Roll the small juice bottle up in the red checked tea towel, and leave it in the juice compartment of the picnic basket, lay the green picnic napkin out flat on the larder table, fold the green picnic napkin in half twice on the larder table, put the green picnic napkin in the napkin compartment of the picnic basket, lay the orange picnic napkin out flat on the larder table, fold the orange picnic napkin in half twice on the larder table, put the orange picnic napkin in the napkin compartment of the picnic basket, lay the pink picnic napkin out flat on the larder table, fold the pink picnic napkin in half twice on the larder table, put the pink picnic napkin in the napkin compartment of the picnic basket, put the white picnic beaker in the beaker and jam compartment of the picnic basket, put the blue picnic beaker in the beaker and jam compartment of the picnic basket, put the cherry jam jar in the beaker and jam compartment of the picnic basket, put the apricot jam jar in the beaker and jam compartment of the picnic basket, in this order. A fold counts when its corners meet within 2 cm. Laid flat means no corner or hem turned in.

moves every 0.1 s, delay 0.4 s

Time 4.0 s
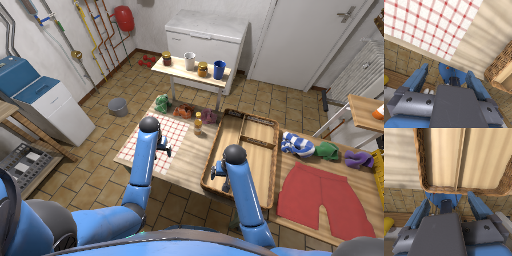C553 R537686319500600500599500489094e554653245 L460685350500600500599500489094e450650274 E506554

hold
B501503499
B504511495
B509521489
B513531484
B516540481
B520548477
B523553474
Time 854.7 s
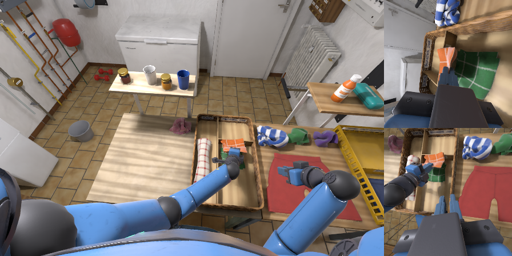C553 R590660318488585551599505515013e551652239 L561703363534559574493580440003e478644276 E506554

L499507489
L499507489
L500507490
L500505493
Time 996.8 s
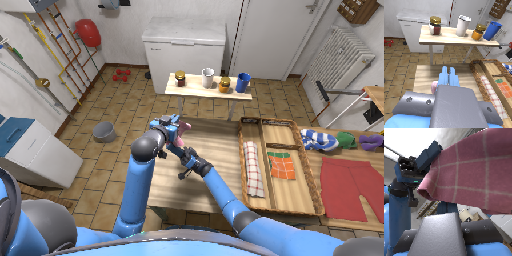C553 R475653345427437525480555581006e544649267 L485630363532542585593500464006e446653252 E506554

hold
hold
hold
hold
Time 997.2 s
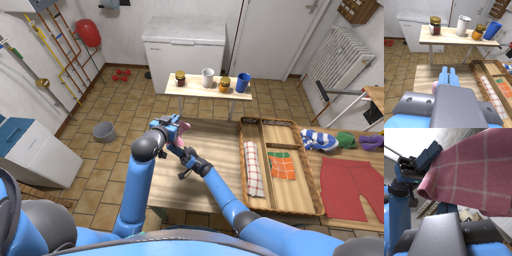C553 R475653345427437525480555581006e544649267 L485630363533542585593500464006e446653252 E506554

hold
hold
hold
hold
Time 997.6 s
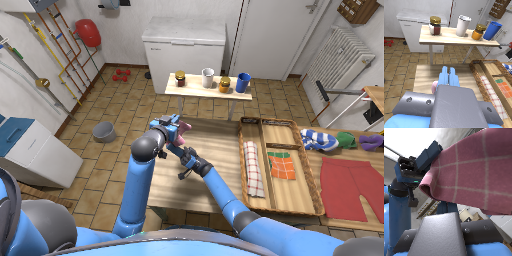C553 R475653345427437525480555581006e544649267 L485630363533542585593500464006e446653252 E506554

hold
hold
hold
hold
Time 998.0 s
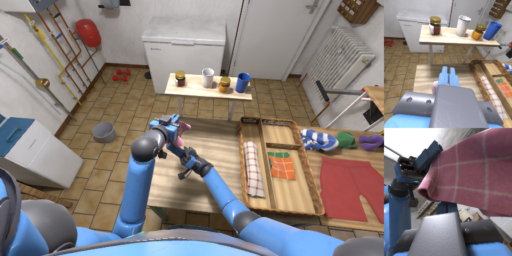C553 R475653345427437525480555581006e544649267 L485630363532542585593500464006e446653252 E506554

hold
hold
hold
hold
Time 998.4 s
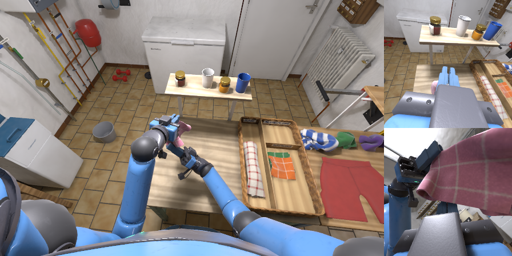C553 R475653345427437525480555581006e544649267 L485630363532542585593500464006e446653252 E506554

hold
hold
hold
hold
